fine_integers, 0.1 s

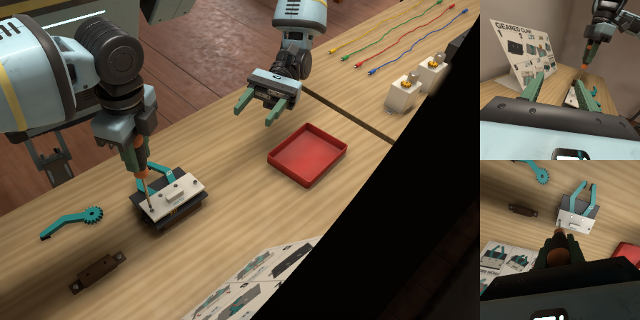R 385 12 212, 0 0 -100, -58 82 0, 29. L 396 261 197, 42 -91 0, -91 -42 -1, 60. Base. Camera 838 -115 688, -53 42 -74, 60 80 2
38454,1154,21202,-9468,29921,-62,2879,39560,26099,19703,15229,-9782,15232,6028,0,0,0

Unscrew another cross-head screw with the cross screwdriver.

38577,1292,21275,-2419,31296,-74,0,39563,26101,19721,15229,-9786,15235,6029,-5,0,0
